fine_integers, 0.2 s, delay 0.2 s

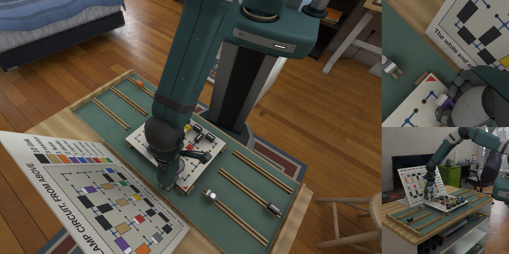R 598 -24 65, -59 13 -80, 78 -17 -60, 11, tips 17 48 120, 22 72 99, 5 75 105. Base. Camera 785 68 599, -53 -20 -83, -43 90 5
59785,-2379,6527,-20159,-16147,5431,1091,1733,4752,12002,2238,7199,9912,507,7487,10473,0,0,0

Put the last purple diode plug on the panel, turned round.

59729,-2399,6237,-20158,-16149,5432,0,1893,5597,11574,2229,7028,9892,508,7338,10470,-1,0,-1
